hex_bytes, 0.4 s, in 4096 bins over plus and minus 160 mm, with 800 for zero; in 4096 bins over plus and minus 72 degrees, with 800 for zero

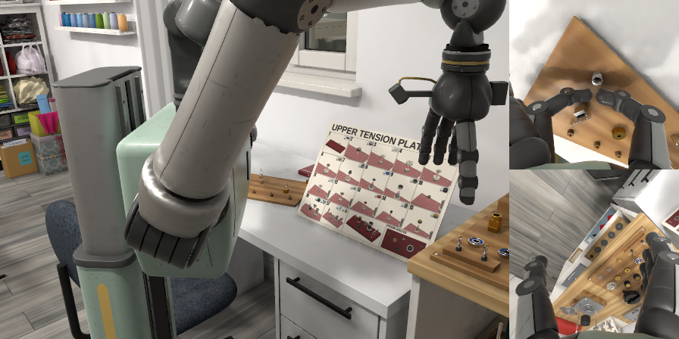R 280 253 629, 0 100 0, 11 0 99, 126, tips 0 -75 145, 23 74 147, 0 74 147, -23 74 147. L -179 608 1613, 0 100 0, 99 0 13, 4, tips 0 12 129, 23 -102 129, 0 -10 130, -23 -101 131. Base. Camera 629, -1 35 94, 100 4 0

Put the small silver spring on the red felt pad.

8008008008008008000008008008008008008008008008008008008007FF7F97E8800800800F3F80081A8008008008008007E87FF800800800800800800
